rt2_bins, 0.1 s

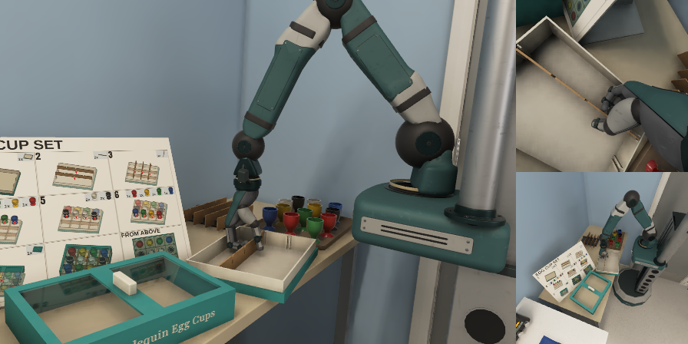R 374 132 27, -63 -8 -77, 77 9 -63, 9, tips 16 40 124, 23 61 99, 4 68 105. Base. Camera -95 908 354, 52 -84 -16, -84 -53 6

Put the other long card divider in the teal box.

0 128 128 131 128 128 128 232 128 128 128 128 128 128 128 128 128 128 128 128
